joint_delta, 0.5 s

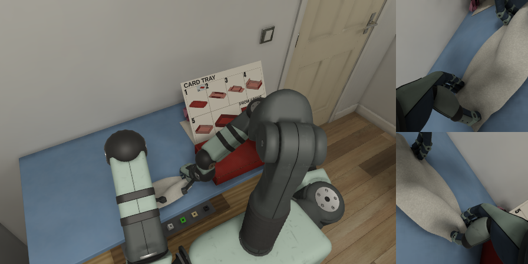R joints 108 11 54 114 55 35 3, 474 -42 14, 3 0 -100, 99 11 3, 26, tips 13 24 103, 17 61 105, 4 64 105, -11 63 102. L joints 129 -8 2 123 -2 33 3, 476 155 14, 3 0 -100, -99 10 -3, 64, tips 12 0 104, 18 -75 105, 4 -77 105, -10 -76 102. Torso joints 765. Base. Camera -87 206 911, 62 -33 -71, -47 -88 0

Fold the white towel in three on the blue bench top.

R496500497498497499497531t499479501i500513500m500509501r500510500 L496500500502500506499458t502470498i500516499m500510500r500508500 B500500500
